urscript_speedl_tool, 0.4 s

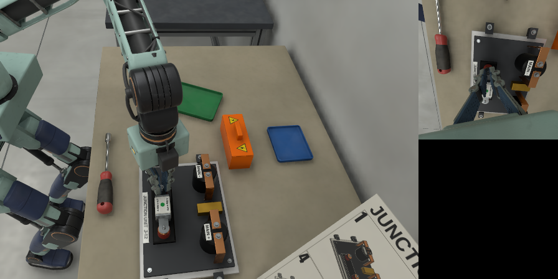R -49 606 364, 0 100 1, 87 -1 49, 9. Camera 674, 7 77 63, 100 -9 0

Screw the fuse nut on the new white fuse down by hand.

speedl(in_tool([-0.001, 0.002, 0.000, 0.00, -0.01, 0.09]), a=5)
rq_move(255)
